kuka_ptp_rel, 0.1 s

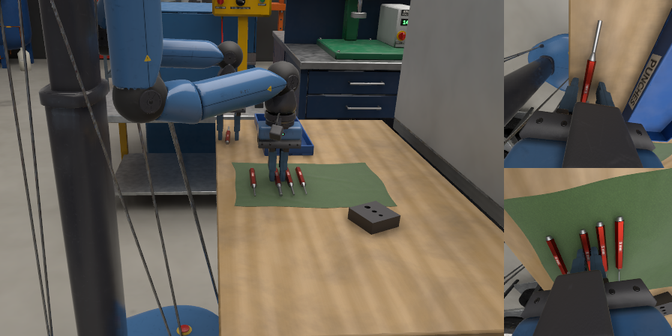R joints -33 -7 104 0 -96 -59, 338 -46 14, 0 0 -100, 100 3 0, 13. L joints 6 -35 123 -1 -88 84, 217 231 14, 0 1 -100, 100 -1 0, 36. Torso joints 819. Base. Camera 256 -1081 460, 2 92 -38, 100 -1 2

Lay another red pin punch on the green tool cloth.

R: PTP_REL {A1 0.00, A2 -0.02, A3 -0.03, A4 0.01, A5 0.07, A6 0.00}
R: GRIP(27.8)
L: PTP_REL {A1 -0.01, A2 0.00, A3 0.03, A4 0.00, A5 -0.05, A6 0.01}
L: GRIP(0.0)
